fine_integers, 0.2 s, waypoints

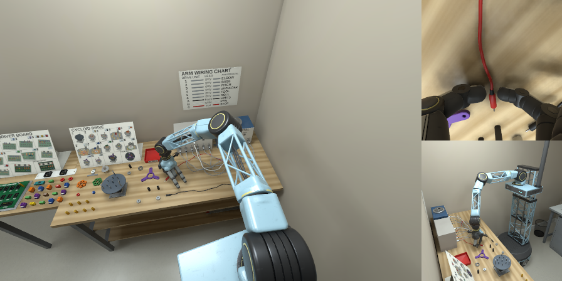R 776 230 12, -10 5 -99, -85 -52 6, 16, tips 0 -21 158, 30 125 157, 0 19 160, -30 124 157. Base. Camera 17 178 1076, 67 -22 -71, -31 -95 0
77627,22966,1225,27267,-15373,-1702,1630,0,-2077,15751,3034,12457,15703,0,1884,15994,-3034,12449,15696,0,0,0

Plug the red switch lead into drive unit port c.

77365,23342,275,27271,-15382,-1679,1618,0,-2114,15787,3034,12386,15772,0,1855,15979,-3034,12453,15702,4,0,-3
